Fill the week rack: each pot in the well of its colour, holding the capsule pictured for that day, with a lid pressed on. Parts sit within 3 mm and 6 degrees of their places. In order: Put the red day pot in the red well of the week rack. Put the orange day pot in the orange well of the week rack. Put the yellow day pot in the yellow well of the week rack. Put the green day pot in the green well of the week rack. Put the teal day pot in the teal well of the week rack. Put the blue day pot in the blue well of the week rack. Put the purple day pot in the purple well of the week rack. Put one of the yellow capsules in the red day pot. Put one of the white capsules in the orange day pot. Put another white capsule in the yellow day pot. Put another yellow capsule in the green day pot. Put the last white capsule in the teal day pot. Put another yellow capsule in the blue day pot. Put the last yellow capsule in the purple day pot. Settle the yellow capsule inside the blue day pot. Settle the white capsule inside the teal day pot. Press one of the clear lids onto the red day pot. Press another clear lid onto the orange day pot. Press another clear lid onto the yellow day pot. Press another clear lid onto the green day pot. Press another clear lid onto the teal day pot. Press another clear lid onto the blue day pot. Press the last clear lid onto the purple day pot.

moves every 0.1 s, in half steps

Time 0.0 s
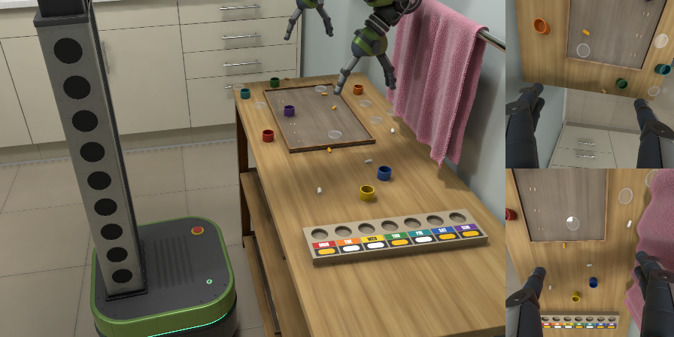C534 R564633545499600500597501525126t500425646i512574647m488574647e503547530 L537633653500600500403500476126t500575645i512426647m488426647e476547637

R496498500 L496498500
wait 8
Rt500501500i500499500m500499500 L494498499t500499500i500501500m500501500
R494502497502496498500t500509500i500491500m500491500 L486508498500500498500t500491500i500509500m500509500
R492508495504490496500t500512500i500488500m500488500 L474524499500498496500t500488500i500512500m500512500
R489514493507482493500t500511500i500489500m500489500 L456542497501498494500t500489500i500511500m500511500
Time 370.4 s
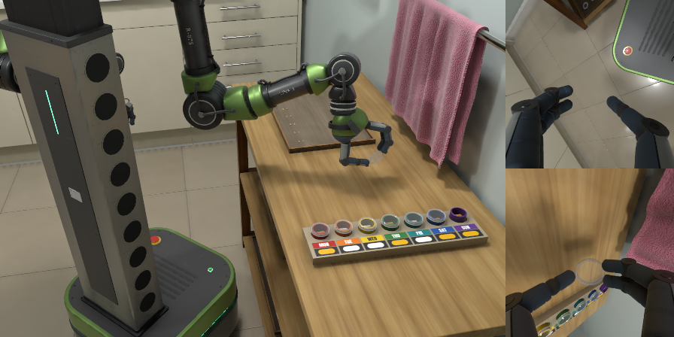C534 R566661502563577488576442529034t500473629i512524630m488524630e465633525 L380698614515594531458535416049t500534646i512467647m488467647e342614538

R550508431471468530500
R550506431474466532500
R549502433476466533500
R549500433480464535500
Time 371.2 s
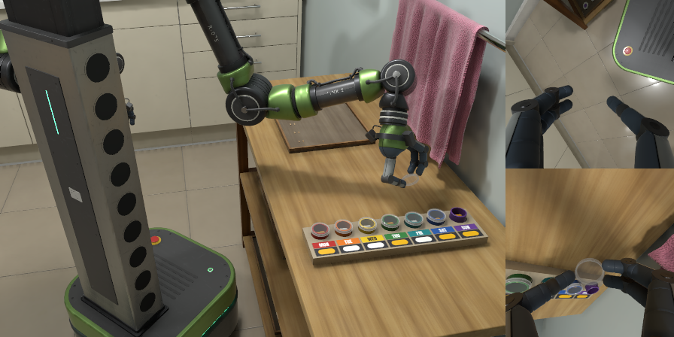C534 R583664480537592489568481570034t500473629i512524630m488524630e492627518 L380698614515594531458535416049t500534646i512467647m488467647e342614538

R554500440493458533500
R556500442495456532500
R558498445495454528500
R557498447498452526500
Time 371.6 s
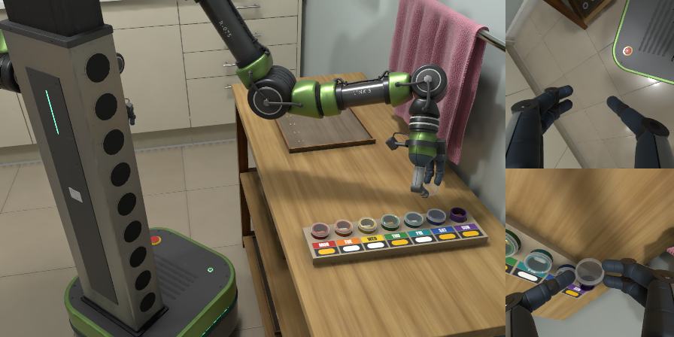C534 R591664471523597493552494585034t500473629i512524630m488524630e505620513 L380698614515594531458535416049t500534646i512467647m488467647e342614538

R559498449498452524500
R561498451500452522500
R553498458502458523500
R544498467506466523500
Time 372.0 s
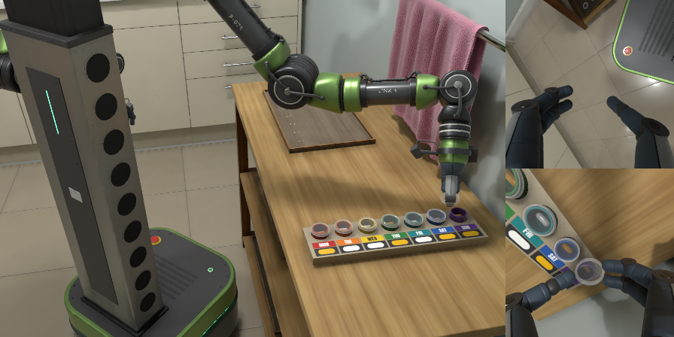C534 R600664463511599498530499595034t500473629i512524630m488524630e517611507 L380698614515594531458535416049t500534646i512467647m488467647e342614538

R530498479507476519500
R519498485506486515500
R508498491504492511500
R503498496
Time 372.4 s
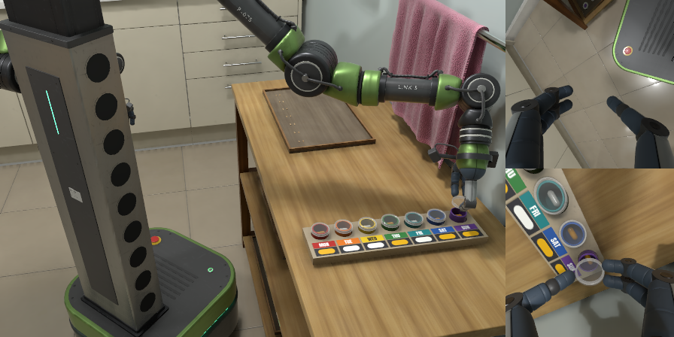C534 R604665461502600501520498598034t500473629i512524630m488524630e525602504 L380698613515594531458535416049t500534646i512467647m488467647e342614538

hold
hold
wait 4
R496496501
hold
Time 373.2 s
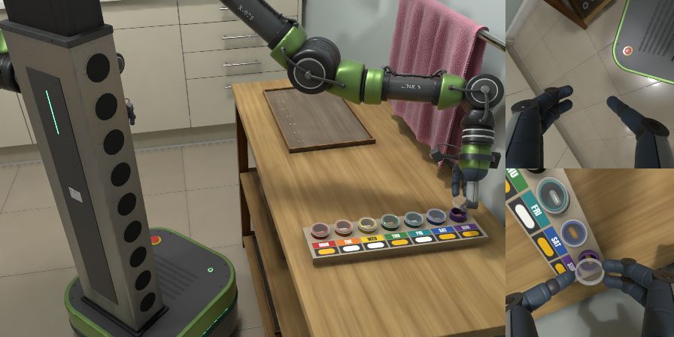C534 R604665460500600502519498598034t500473629i512524630m488524630e526601503 L380698614515594531458535416049t500534646i512467647m488467647e342614538

hold
hold
hold
R498516500496500497500
R498530500492500497500
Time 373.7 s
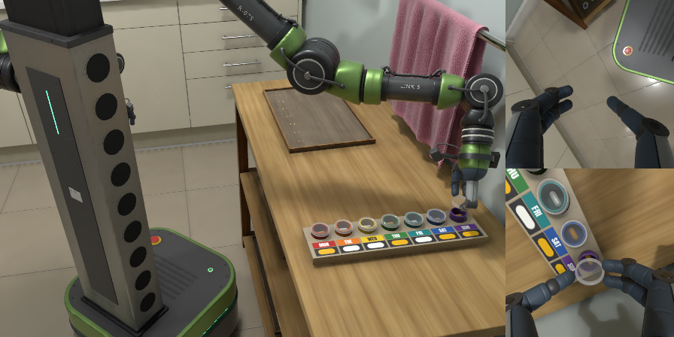C534 R604664460500600502519498598034t500473629i512524630m488524630e525601503 L380698614515594531458534416049t500534646i512467647m488467647e342614538

R496536501492500499500
R498528502494500499500
R498518502
R500512500
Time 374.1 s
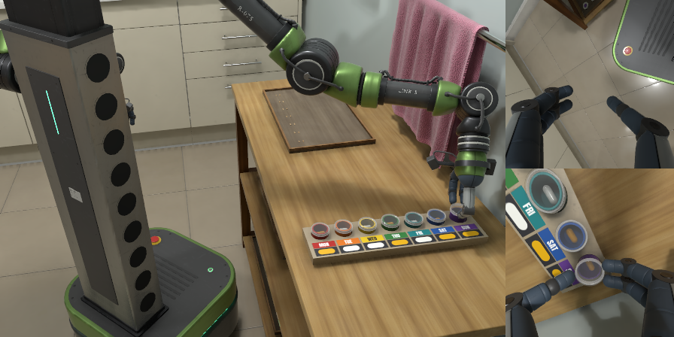C534 R604670460501600499519501598034t500473629i512524630m488524630e525602504 L380698614515594531458534416049t500534646i512467647m488467647e342614538

R498508500
R498506500
Rt500499500i500502500m500501500
Rt500497500i500504500m500504500
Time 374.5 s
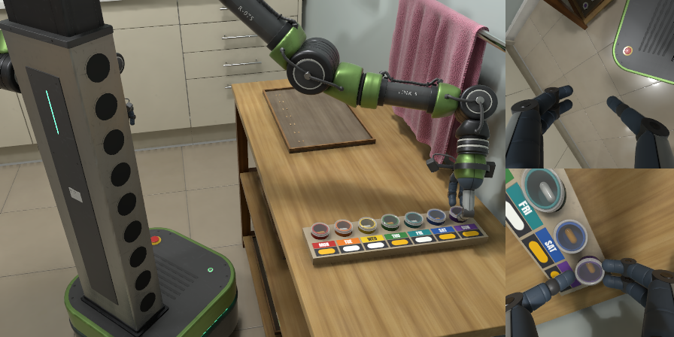C534 R604671460501600498519501598034t500473629i512524630m488524630e525601504 L380698614515594531458534416049t500534646i512467647m488467647e342614538

R498496502t500496500i500506500m500506500
R498494502
R498484502
R498478500
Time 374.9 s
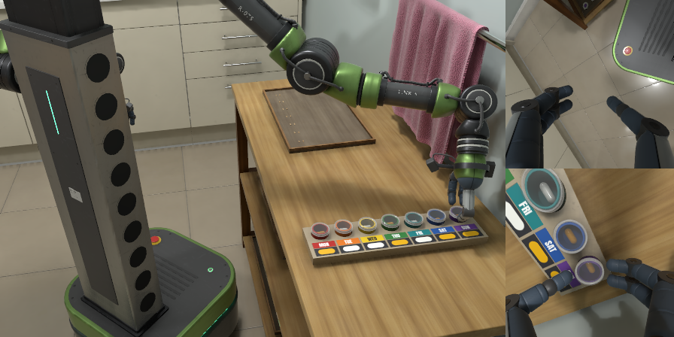C534 R604671460501600498519501598044t500469629i512530630m488530630e525602504 L380698614515594531458534416049t500534646i512467647m488467647e342614538

R498478500
hold
hold
hold
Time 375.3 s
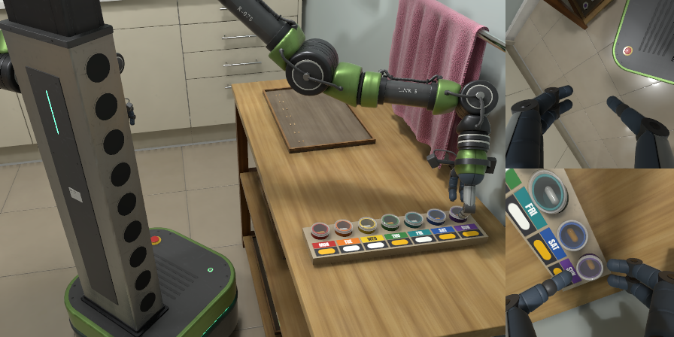C534 R604668460501600498519501598044t500469629i512530630m488530630e525602504 L380698614515594531458534416049t500534646i512467647m488467647e342614538

hold
R498498498508500499500t500504500i500496500m500496500
R499498496514500498500i500495500m500495500
R497500493514500498500t500504500i500495500
R497502495t500504500i500495500m500495500
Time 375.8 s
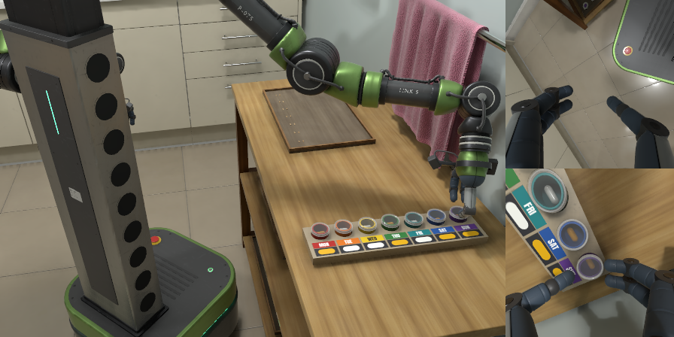C534 R604668460501600503519496598036t500472629i512526630m488526630e525601503 L380698614515594531458534416049t500534646i512467647m488467647e342614538

R496504499t500504500i500495500m500495500
R498504502t500504500i500495500m500495500
R498506502t500504500i500495500m500495500
R498508502t500504500i500495500m500495500
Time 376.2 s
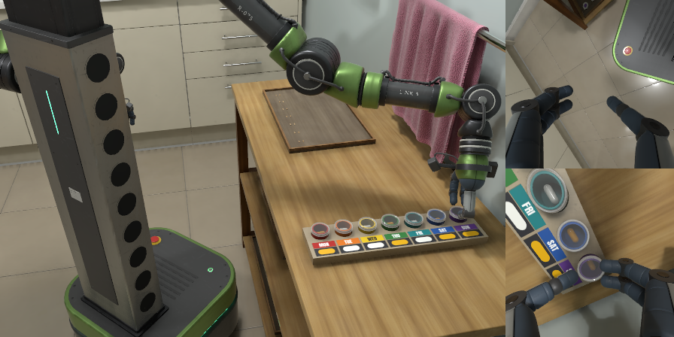C534 R604669460502600505519495598026t500477629i512520630m488520630e525601502 L380698614515594531458534416049t500534646i512467647m488467647e342614538

R498506500t500504500i500495500m500495500
R498504500t500504500i500495500m500495500
Rt500499500i500495500m500495500
Ri500495500m500496500
